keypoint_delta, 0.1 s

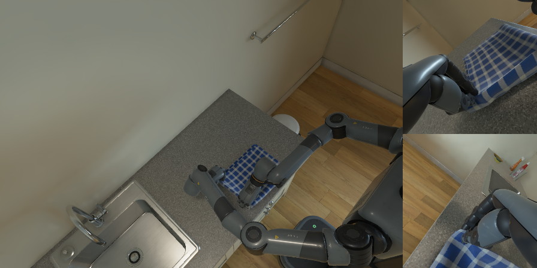R 78 1290 369, -8 99 -10, -69 -12 -72, 0, tips 15 36 125, 24 51 125, 6 52 125, -13 47 120. L -44 1290 494, 13 98 13, -69 18 -70, 0, tips 13 -45 122, 24 -56 126, 6 -62 123, -13 -51 118. Camera 2276, -9 86 50, 99 11 0

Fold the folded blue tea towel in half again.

R479524476509500513509502513t507539481i498481491m500489494r501496498 L488524487489501495489503496t509473485i498525489m500512494r500500500
